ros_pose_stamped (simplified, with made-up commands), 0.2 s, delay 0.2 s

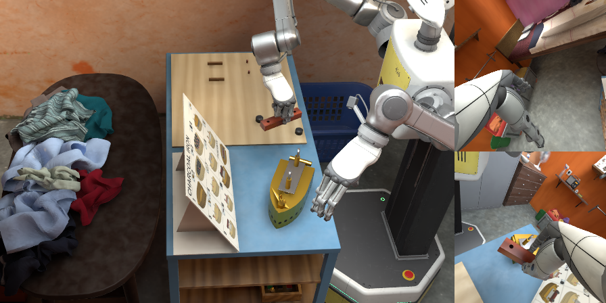R 476 60 209, 0 0 -100, -40 91 0, 11, tips 15 31 134, 16 69 136, 7 48 68, -11 46 60. L 460 603 466, 0 0 -100, -77 -64 0, 104, tips 9 10 133, 25 -112 135, 7 -113 135, -11 -113 131. Base. Camera 797 1433 1446, -8 -70 -71, -100 8 3
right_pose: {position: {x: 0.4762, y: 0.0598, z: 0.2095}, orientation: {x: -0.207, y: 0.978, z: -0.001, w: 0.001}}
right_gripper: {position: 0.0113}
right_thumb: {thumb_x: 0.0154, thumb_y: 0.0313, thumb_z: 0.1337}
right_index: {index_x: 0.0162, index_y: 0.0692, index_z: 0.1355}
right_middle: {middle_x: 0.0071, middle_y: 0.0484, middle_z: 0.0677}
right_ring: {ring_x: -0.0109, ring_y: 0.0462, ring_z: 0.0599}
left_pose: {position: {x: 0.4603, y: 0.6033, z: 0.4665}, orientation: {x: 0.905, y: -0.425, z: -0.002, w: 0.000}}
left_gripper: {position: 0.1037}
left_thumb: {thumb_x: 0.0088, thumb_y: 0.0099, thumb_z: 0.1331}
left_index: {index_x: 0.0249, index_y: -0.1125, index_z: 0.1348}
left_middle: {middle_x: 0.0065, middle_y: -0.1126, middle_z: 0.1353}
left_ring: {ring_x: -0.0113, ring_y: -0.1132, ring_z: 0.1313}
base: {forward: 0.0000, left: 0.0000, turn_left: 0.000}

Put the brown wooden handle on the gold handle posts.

right_pose: {position: {x: 0.4665, y: 0.1238, z: 0.2095}, orientation: {x: -0.346, y: 0.938, z: 0.001, w: -0.001}}
right_gripper: {position: 0.0000}
right_thumb: {thumb_x: 0.0172, thumb_y: 0.0556, thumb_z: 0.1256}
right_index: {index_x: 0.0212, index_y: 0.0443, index_z: 0.1255}
right_middle: {middle_x: 0.0070, middle_y: 0.0476, middle_z: 0.0683}
right_ring: {ring_x: -0.0109, ring_y: 0.0461, ring_z: 0.0602}
left_pose: {position: {x: 0.4602, y: 0.6031, z: 0.4666}, orientation: {x: 0.905, y: -0.425, z: -0.002, w: 0.000}}
base: {forward: 0.0000, left: -0.0001, turn_left: 0.000}
